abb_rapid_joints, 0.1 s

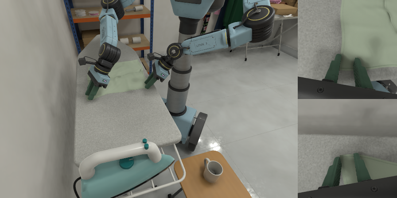R joints 64 17 -88 53 -144 61 82, 648 -219 896, 51 -28 -81, -48 -88 0, 27. L joints 70 21 -108 93 47 -35 -146, 449 -33 896, 30 -50 -81, -86 -52 0, 27. Torso joints 409. Camera 1042 282 1379, -67 -35 -65, -47 88 1
T_ROB_R: MoveAbsJ [64.3,17.5,-88.0,52.5,-144.0,60.7,82.2], vmax, fine, tool0;
T_ROB_R: g_MoveTo 27.3;
T_ROB_L: MoveAbsJ [69.9,21.2,-108.2,92.6,47.5,-34.6,-146.0], vmax, fine, tool0;
T_ROB_L: g_MoveTo 26.7;
Set_torso [409.4];

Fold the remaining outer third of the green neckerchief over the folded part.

T_ROB_R: MoveAbsJ [64.2,17.3,-88.0,52.1,-143.9,60.5,82.0], vmax, fine, tool0;
T_ROB_L: MoveAbsJ [69.7,20.9,-108.7,91.5,48.4,-33.9,-146.8], vmax, fine, tool0;
